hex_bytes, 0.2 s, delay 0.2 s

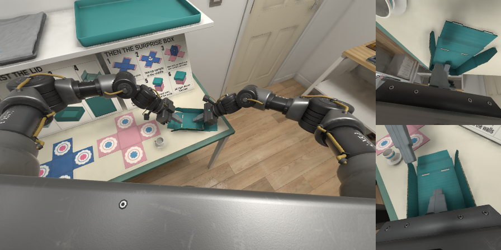R 42 612 405, -72 70 4, 6 0 100, 0. L -39 564 369, 64 77 -3, 5 0 100, 0. Base. Head 3 59. Camera 636, 0 85 52, 100 0 0

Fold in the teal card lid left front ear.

800800800800800800FFF9066E68687FD8AC815FFF800800800800800
